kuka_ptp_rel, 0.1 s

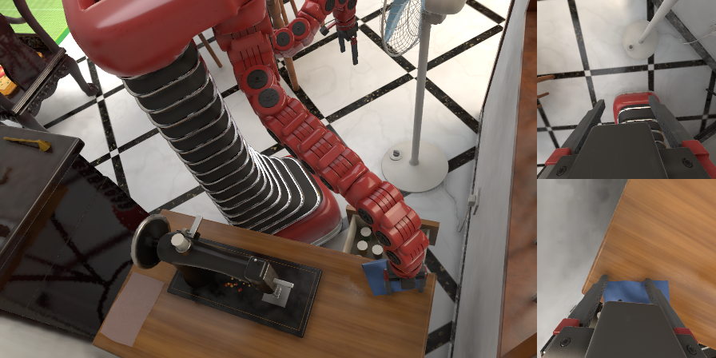R joints 105 25 -14 1 -11 -26 38, 164 -768 754, -5 -9 -99, -91 41 1, 67. L joints 0 7 -30 27 -67 -39 -17, 500 62 774, 0 0 -100, 0 -100 0, 80. Torso joints 657. Camera -41 -1014 1811, 3 58 -81, 88 -40 -26

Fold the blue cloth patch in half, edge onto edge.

R: PTP_REL {A1 -0.06, A2 0.00, A3 0.02, A4 -0.01, A5 0.01, A6 0.01, A7 0.01}
R: GRIP(67.3)
